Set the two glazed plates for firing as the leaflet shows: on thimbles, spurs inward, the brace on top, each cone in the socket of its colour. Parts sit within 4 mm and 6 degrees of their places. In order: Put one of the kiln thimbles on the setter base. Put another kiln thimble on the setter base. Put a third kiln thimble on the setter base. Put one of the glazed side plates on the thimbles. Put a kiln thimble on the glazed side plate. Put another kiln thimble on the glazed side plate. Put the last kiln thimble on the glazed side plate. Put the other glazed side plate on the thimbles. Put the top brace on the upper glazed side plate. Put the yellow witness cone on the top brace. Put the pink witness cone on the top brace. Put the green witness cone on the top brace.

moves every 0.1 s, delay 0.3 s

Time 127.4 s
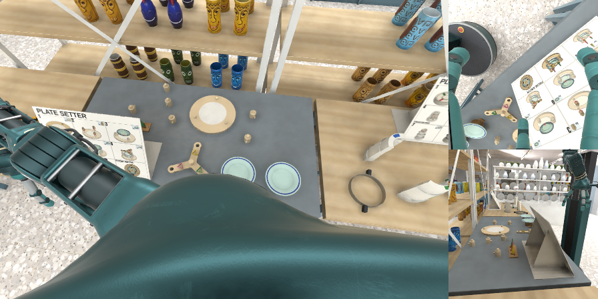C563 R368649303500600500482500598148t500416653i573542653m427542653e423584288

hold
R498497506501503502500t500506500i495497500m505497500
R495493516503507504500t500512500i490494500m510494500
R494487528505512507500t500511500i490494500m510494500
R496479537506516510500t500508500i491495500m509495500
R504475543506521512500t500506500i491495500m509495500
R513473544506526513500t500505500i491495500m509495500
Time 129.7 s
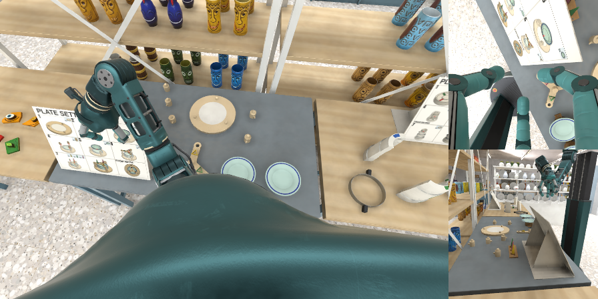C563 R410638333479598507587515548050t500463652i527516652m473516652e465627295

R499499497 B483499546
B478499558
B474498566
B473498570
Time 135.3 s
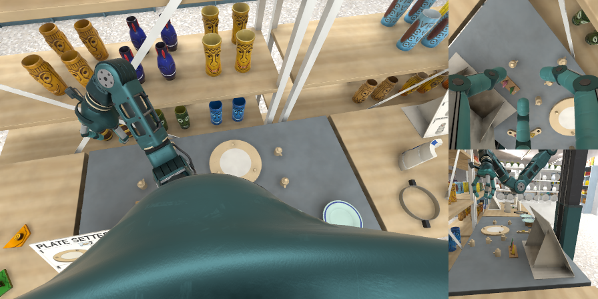C563 R410638333479598507587515547052t500466652i530517653m470517652e464627294

hold
hold
R510500498499504501500 B500500500
R521500494499508502500
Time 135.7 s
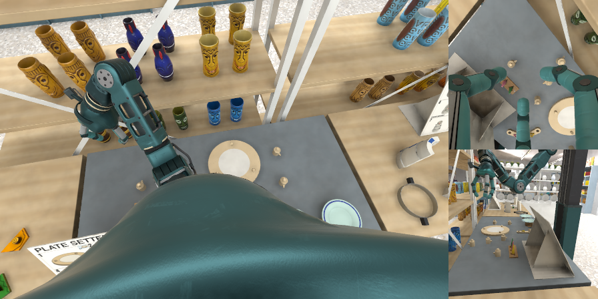C563 R410638333479598507586515548052t500466652i530517653m470517652e464627295

R533500489498513503500
R541500487497518503500
R549505486496523503500
R553512485495526501500
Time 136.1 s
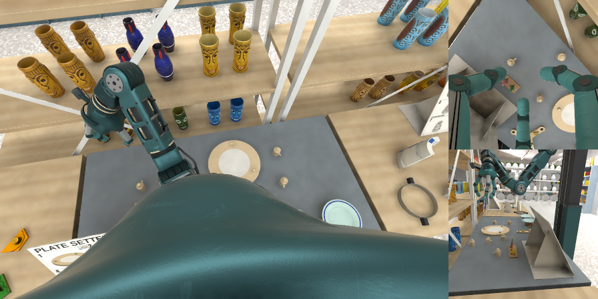C563 R416638331478597508590517541052t500466652i530517653m470517652e468629293

R549526486494527495500
R540540488492525488500
R532550490490524485500
R528555491490524486500
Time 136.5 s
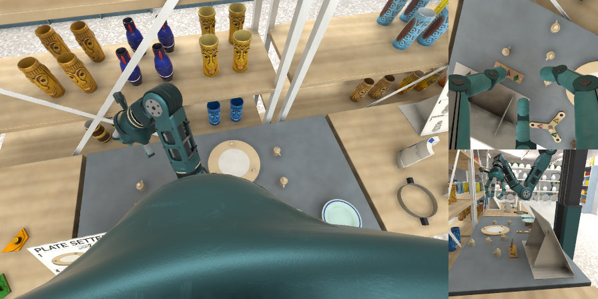C563 R436641325478597510597522507052t500466652i530517653m470517652e480638283

R524558492493526492500
R522559492498528496500
R520559493500528499500
R518557494501525500500
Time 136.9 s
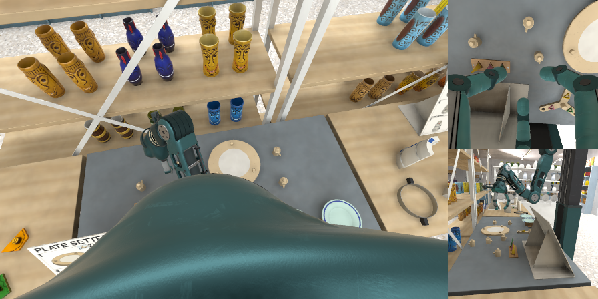C563 R451663321498600500595502470052t500466652i530517653m470517652e487645269

R515553495501521500500
R512547496501517499500
R509538497501512499500
R507528498501508500500
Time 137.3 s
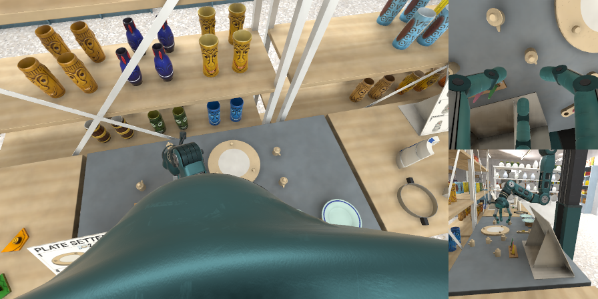C563 R459687318500600499577500436052t500466652i530517653m470517652e494647250

R504515499
R502505500501502500500
hold
hold
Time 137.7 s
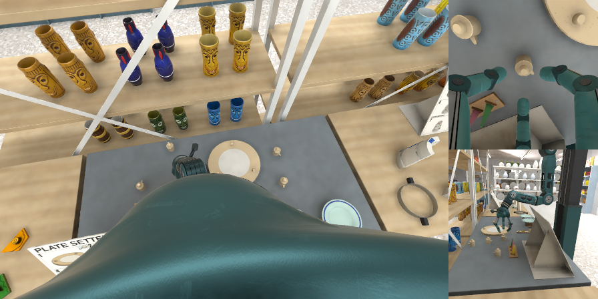C563 R463702317500600499565499424052t500466652i530517653m470517652e497647242

hold
hold
R499508500500499500500
R499517501500498500500
R499523501
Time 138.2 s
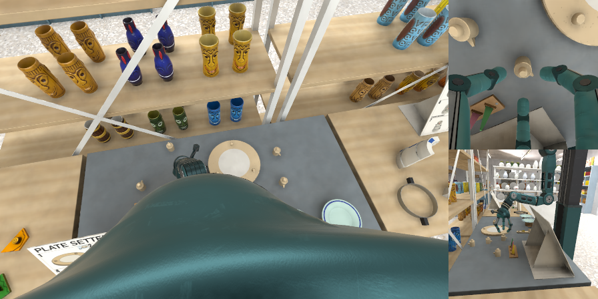C563 R463702317500600500565500424052t500466652i530517653m470517652e497647242

R499524501
R500520500
R500514500
R500508500
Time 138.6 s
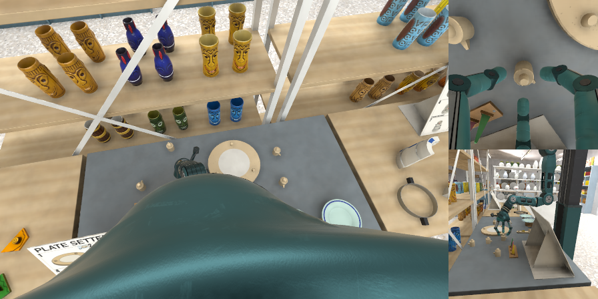C563 R462710317500600500566500425052t500466652i530517653m470517652e497647242

hold
hold
hold
Rt500506500i495497500m505497500
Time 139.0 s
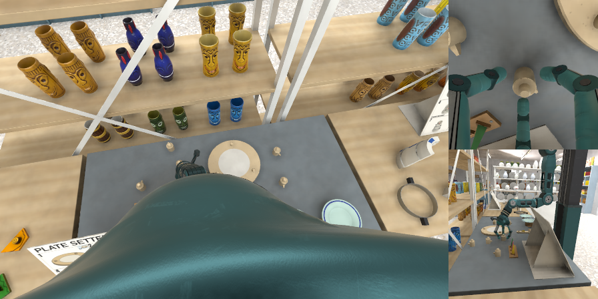C563 R462715317500600500566500425052t500466652i530517653m470517652e496647243

Rt500511500i490494500m510494500
Rt500512500i489494500m510494500
Rt500502499i497498499m503499499
Rt500507497i490495496m509495496
Rt500513495i484491492m516491492
Rt500517494i480489490m520489490
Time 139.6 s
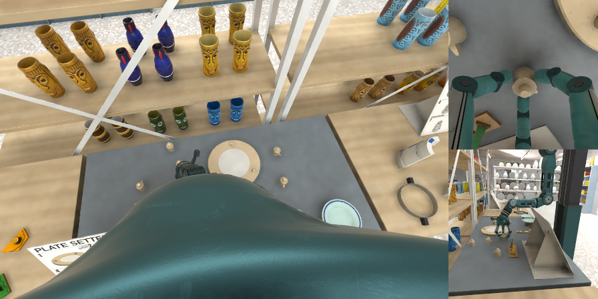C563 R462715317500600500566500425033t500476653i522512653m478513653e496647243

Rt500515494
R500493500
R501482501
R505472506500502500500
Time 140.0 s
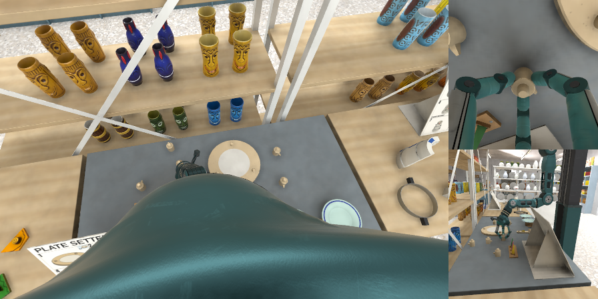C563 R462715317500600500566500425026t500479651i518510651m482511651e496647243

R513467514500505500500
R523470526500507500500
R535480537500509500500
R541489546500510500500
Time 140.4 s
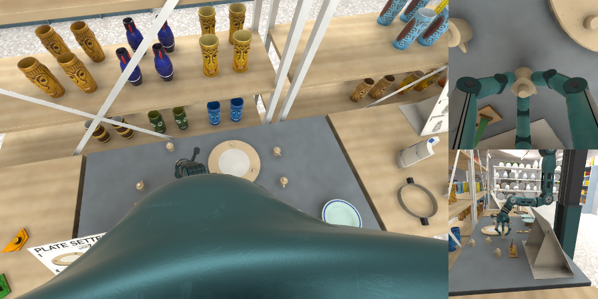C563 R463708318500600500565500424025t500479652i518510651m482511651e496647243

R543496551499511500500
R543498552500511499500
R543499550500511499500
R541499546500510499500
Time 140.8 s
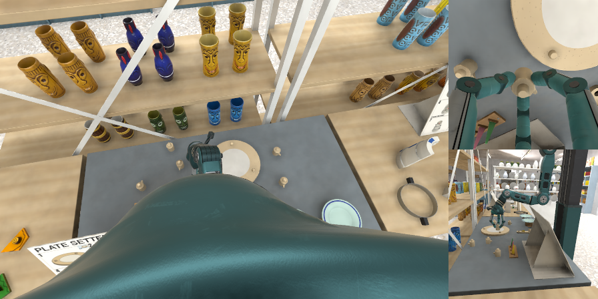C563 R476699333499600500555501417025t500479652i518510651m482511651e494647253

R538498542501508499500
R532498535501506499500
R525499528501504500500
R515500517
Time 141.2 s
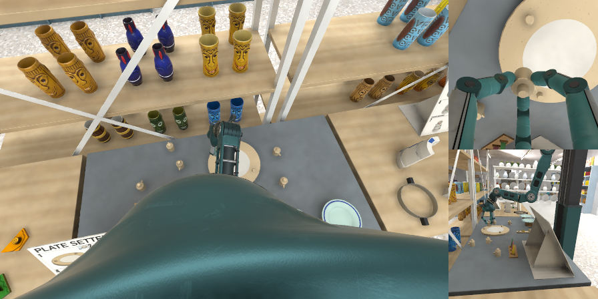C563 R494699354499600499541499409025t500479652i518510651m482511651e497644272

R506500507
hold
hold
hold
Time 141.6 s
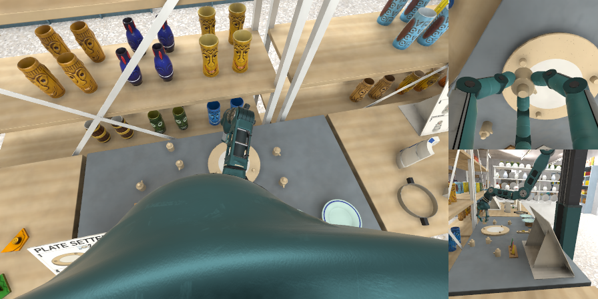C563 R505698366499600500536500407025t500479652i518510651m482511651e501639284

hold
R500507501501501500500
R500514501502501500500
R500519499
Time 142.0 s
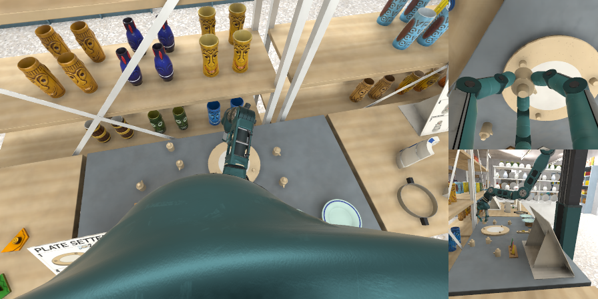C563 R505698366500600500536500407025t500479652i518510651m482511651e501639285

R500519499501500500500
R501517500
R501514501
R500511500
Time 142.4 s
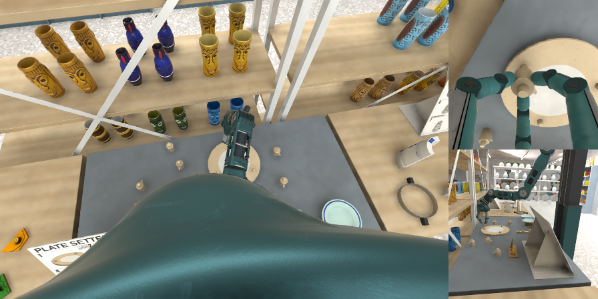C563 R505703366500600502535502406025t500479652i518510651m482511651e501639284

R500508500
R500504500
hold
hold
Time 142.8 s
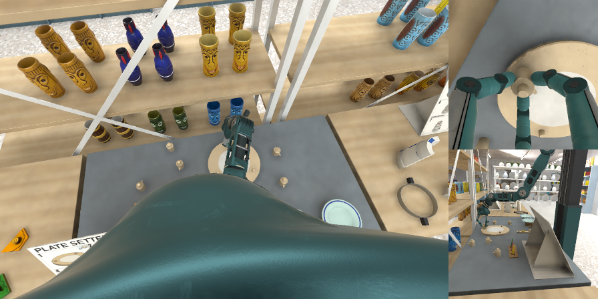C563 R505710366499600502535502406025t500479652i518510651m482511651e501639285

Rt500508497i491495496m509495496
R500499500t500501500i499500500m501500500
Rt500499500i501500500m499500500
Rt500499500i501501500m499501500
Rt500498499i501501499m499501499
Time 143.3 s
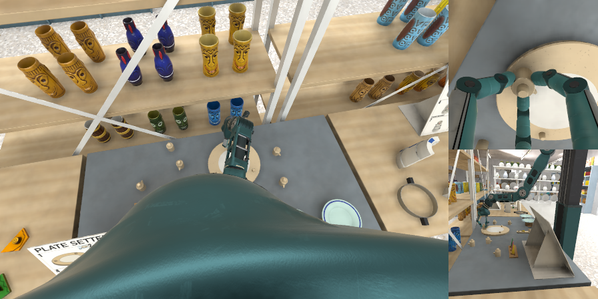C563 R505711367499600502535502406026t500479652i518511652m481511651e501638285

R500498500t500498499i502501499m498501499
R500489501t500491500i508504500m492504500
R497480499t500490501i509505501m491505501
R484479492500497500500m494504501
R468485482499494500500m497502501
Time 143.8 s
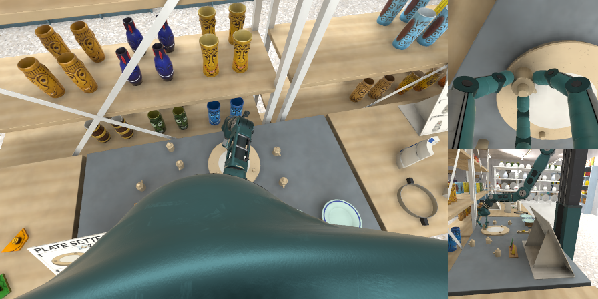C563 R505710366499600502535502406031t500476652i520512651m479512651e501639285

R454492474498490499500
R445498469498487499500
R441500468498486500500
R442500469499486500500
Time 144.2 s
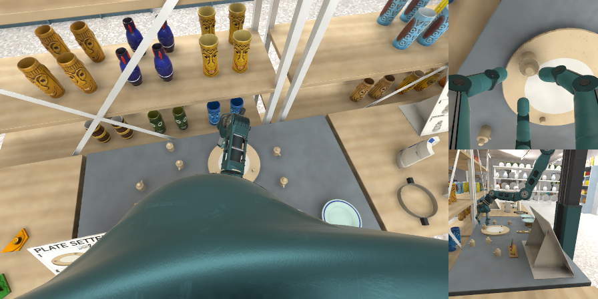C563 R498703363499600502539502408050t500466652i529516652m471517652e498641280

R447500473500487501500
R454501476500490501500
R464501481500493501500
R473501485499495501500
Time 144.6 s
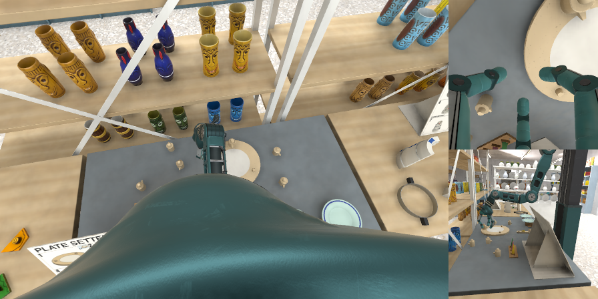C563 R475702350501600500556500417051t500466652i529517652m471517652e492645270

R485500493
R495500498
R500500500500500500500
hold
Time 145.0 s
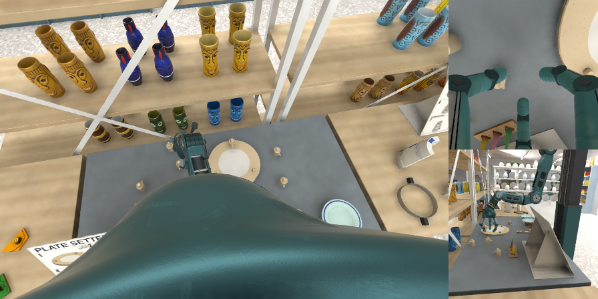C563 R459702341500600500566500425051t500466652i529517652m471517652e490646265

hold
hold
hold
R500501501e500493500
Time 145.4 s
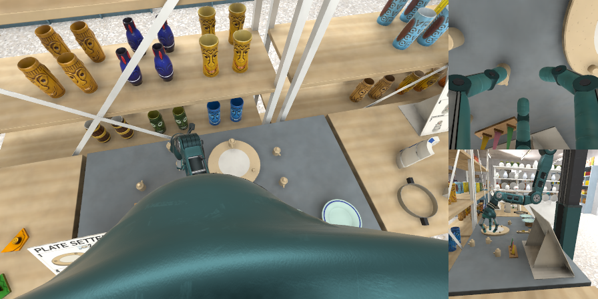C563 R457702340500600500566500425051t500466652i529517652m471517652e489646264

Re500487500
Re500483500
Re500482500
Re500481501
Re500483501
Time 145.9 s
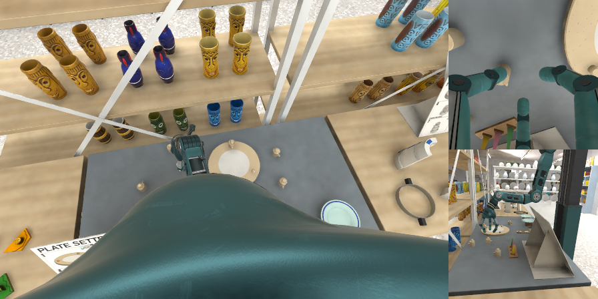C563 R457706341500600500566500425051t500466652i529517652m471517652e489646265

R500499500e500486501
Re500490500
hold
hold
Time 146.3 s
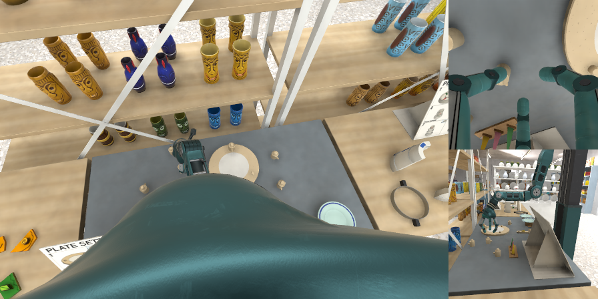C563 R457713341500600500566500425051t500466652i529517652m471517652e489646265

R500500499
hold
hold
R491499495500497500500
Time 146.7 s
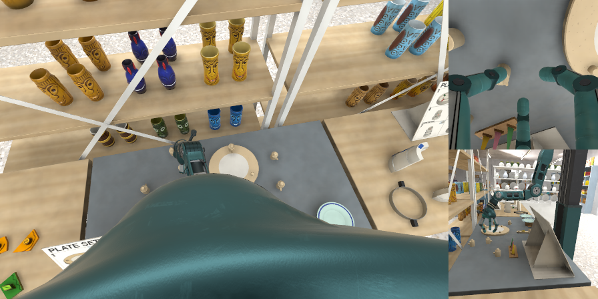C563 R457715341500600500566500425051t500466652i529517652m471517652e489645266

R481498490500494500500
R470498484500490500500
R462498480500487500500
R453499475500485500500
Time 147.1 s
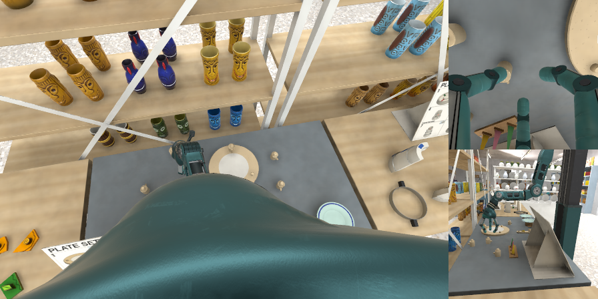C563 R455715339500600500568500427051t500466652i529517652m471517652e489645265

R446500473500483501500
R444500471500482501500
R446499471499482501500
R451499473499485501500
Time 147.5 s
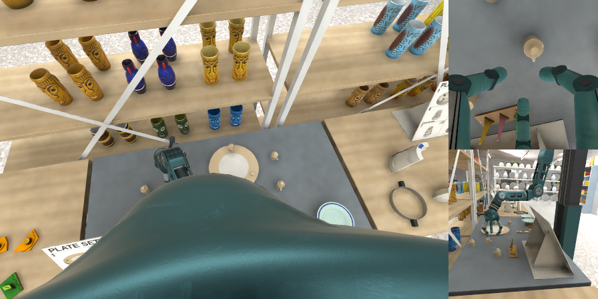C563 R438714330501600500581500441051t500466652i529517652m471517652e486646264

R457498477500487501500
R466498482500491501500
R475499487499494501500
R487500493
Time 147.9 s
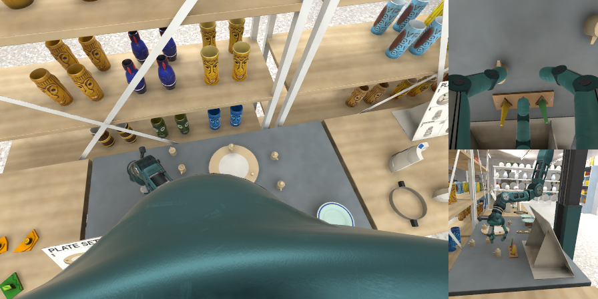C563 R416714318500600500593500463051t500466652i529517652m471517652e479644265

R496500498500499500500
R500500500
hold
R500502501
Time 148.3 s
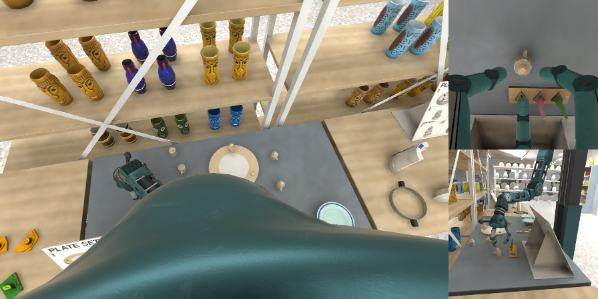C563 R407714313500600500595500470051t500466652i529517652m471517652e473643266

R499509503
R498517505
R499523504
R500525503
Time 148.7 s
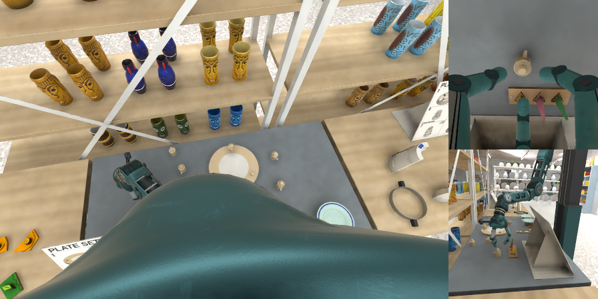C563 R407715314500600500595500470051t500466652i529517652m471517652e473643266

R501522501
R501516500
R501508500
R500502500
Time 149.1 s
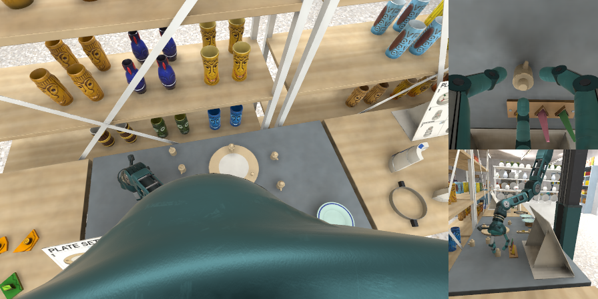C563 R407724315500600500595500470051t500466652i529517652m471517652e470641269

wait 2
Rt500506500i496498500m505497500
Rt500511500i491495500m509495500
Rt500512500i490494500m510494500
Rt500502499i498499499m502499499
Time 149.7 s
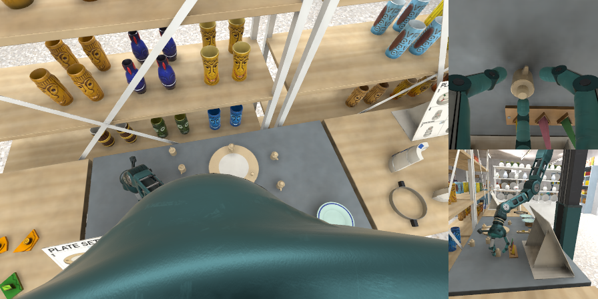C563 R407727315500600500595500470051t500466652i529517652m471517652e468640271

Rt500507498i492495497m509495497
Rt500512495i487492493m515492493
R500495500t500508498i492495497m509495497
R500485499500502500500t500507497i491495497m510494496
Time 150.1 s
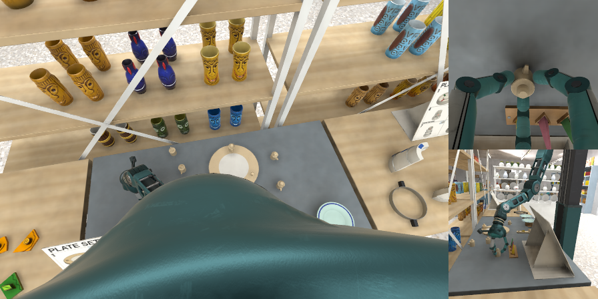C563 R407727315500600500595500470031t500477652i521512652m479512652e468640271

R505475500500504500500t500509496i489494495m512493494
R514468501500507500500t500510496i488493495m513493494
R528469504499511500500t500511495i487493494m514492493
R543477508499515500500t500512494i485492492m516491492
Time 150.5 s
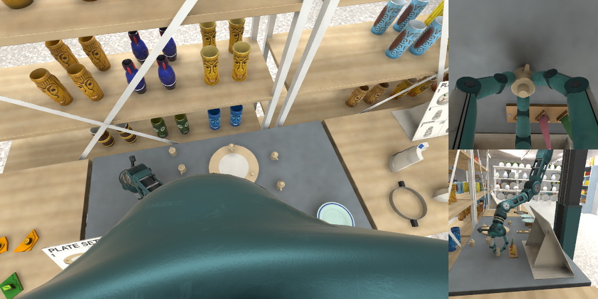C563 R407724315500600500595500469027t500479652i519511651m481511652e469641270

R554487511500517500500t500514494i484491491m517490491
R560496512500516500500t500514493i483490490m518489490
R561501511500516499500i483490491
R561501509500517499500
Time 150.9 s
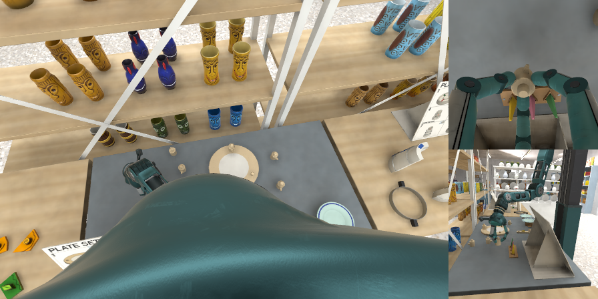C563 R418712317499600500589501455026t500479651i518510651m481511651e480645263

R561500509500518499500
R562500509500519499500
R562501509500520499500
R560502510500520499500
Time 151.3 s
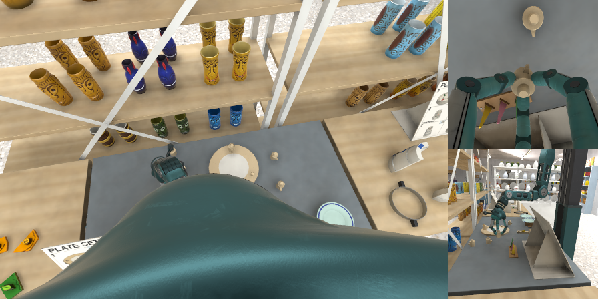C563 R443711322499600500576501435025t500479651i518510651m481511651e491647254

R556501510500519499500
R550499508500518499500
R542499507500515499500
R532500506500511498500
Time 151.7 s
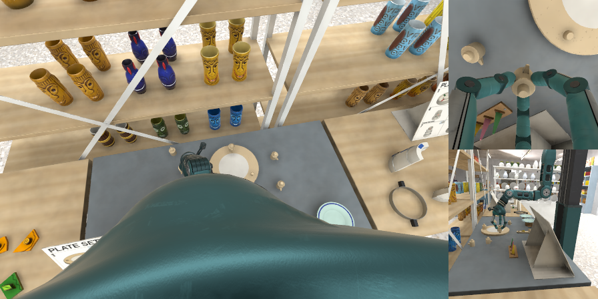C563 R468711326499600500554501416025t500479651i518510651m481511651e495647247

R521501504500507498500
Rt500512495i486492493m515491492
R502500501500501500500t500509496i489494495m512493494
R500500500
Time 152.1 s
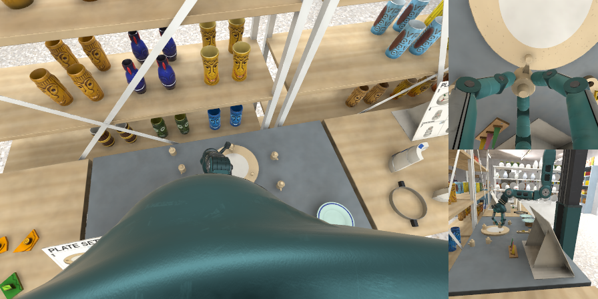C563 R486711329499600500534500406025t500479651i518510651m481511651e495647246

hold
R500504500500500499500t500510496
R500510501500499499500
R499516502500499499500
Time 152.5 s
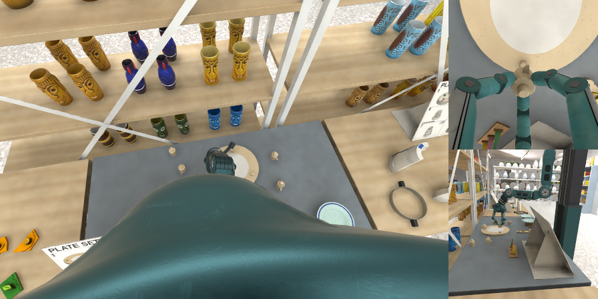C563 R489711329499600500531500405026t500479651i518511651m481511651e495647247

R499519502
R499518501
R499516500501499500500t500512495i487492493m514491493
R500513500t500510496i489493494m512493494
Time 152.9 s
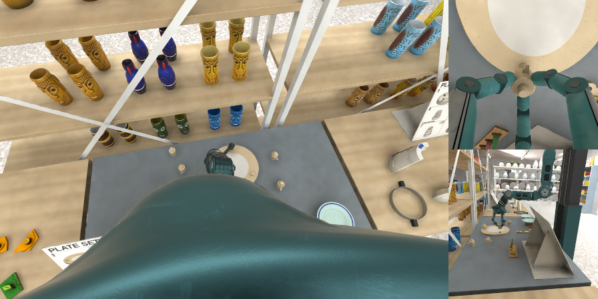C563 R489715329500600500532499405026t500479652i518511651m481511651e495647248

R500510500
R500506501i489493495
R500503501
Rt500511495i487492493m514491493
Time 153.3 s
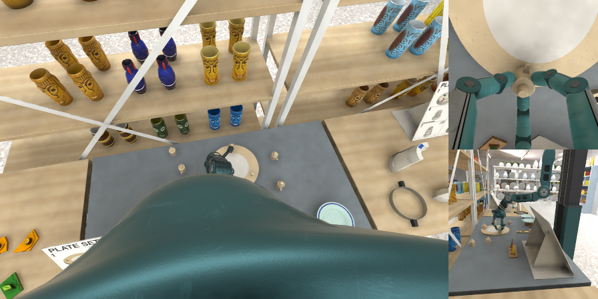C563 R489722329501600500533500406026t500479652i518510651m481511651e495647249

Rt500513494i485491492m516490491
Rt500514493i483490491m518489490
Rt500507497i491495496m509494496
Rt500499500i500500501m500500501
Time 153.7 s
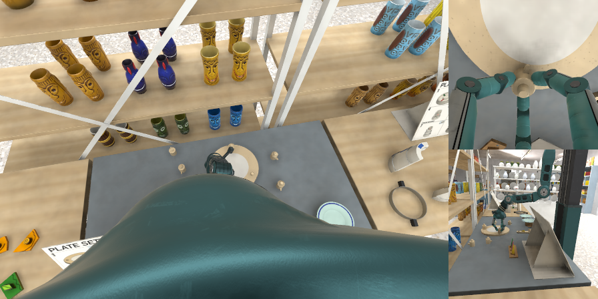C563 R489723330501600501533500406026t500479651i518511651m481511651e495647250

R500501500i501500500m499500500
Rt500498500i501501500m499501500
Rt500498500i501501499m499501499
R500500500t500497500i502501500m498501500
R500494501t500491500i509505500m492505500
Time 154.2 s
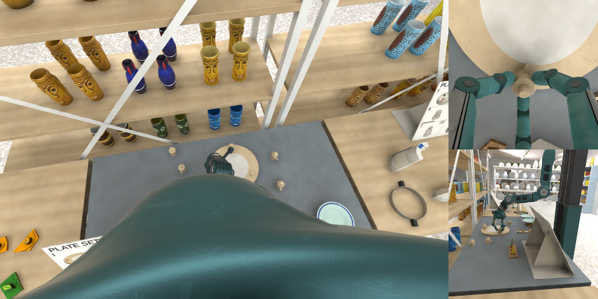C563 R489723330501600501533500406029t500478651i520511652m480512652e495647250

R501484501t500490501i509505501m492505501
R496477502500495500500
R488474503499487500500
R479477506499477500500
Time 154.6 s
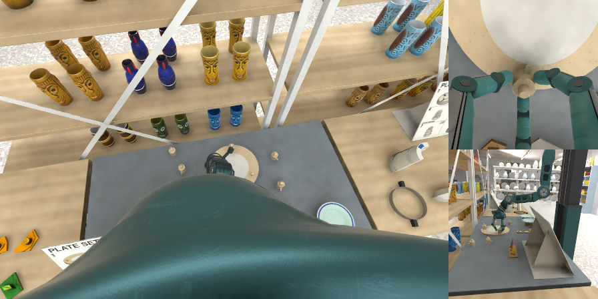C563 R489723330501600500533500406037t500473652i523513651m477513652e495647249

R471485508499469501500
R466492509500465501500
R466497508500463501500
R467499508500462501500
